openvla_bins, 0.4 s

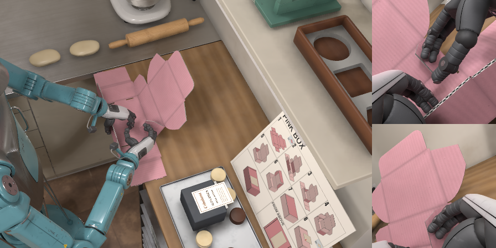R -169 18 1638, -32 -59 74, 95 -19 26, 49, tips 15 14 125, 22 77 125, 4 79 125. L -236 16 1691, -6 56 83, -93 28 -25, 61, tips 15 -7 124, 20 -83 125, 4 -83 125. Base. Camera 2353, 6 -55 -83

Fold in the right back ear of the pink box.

129 124 132 128 128 128 133 128 128 128 127 129 128 128 128 128 128 128 128 128 128 128 155 128 128 128 128 128 128 128 128 128 128 128 128
